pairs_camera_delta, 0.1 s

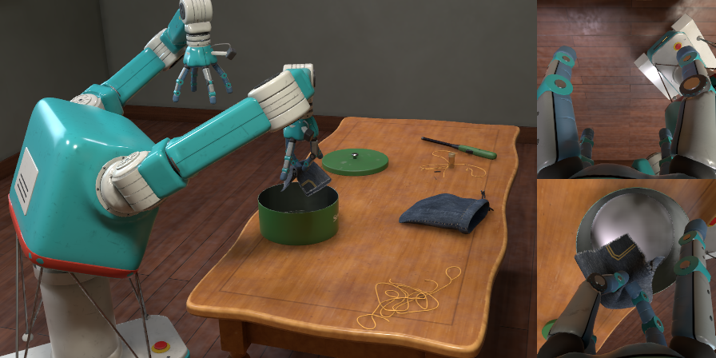R 81 -30 1740, 6 93 37, -82 -17 55, 0, tips 0 -6 123, 80 0 120, 0 7 123, -80 0 120. L -169 -220 1881, 5 93 36, 42 31 -85, 126, tips 0 73 123, 73 0 123, 0 -73 123, -73 0 123. Camera 776, -5 -93 -37

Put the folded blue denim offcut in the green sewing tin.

R: position x=-4 y=+3 z=+1 thumb thumb_x=+0 thumb_y=+28 thumb_z=-23 index index_x=+4 index_y=+0 index_z=-3 middle middle_x=+0 middle_y=-36 middle_z=-34 ring ring_x=-4 ring_y=+0 ring_z=-3
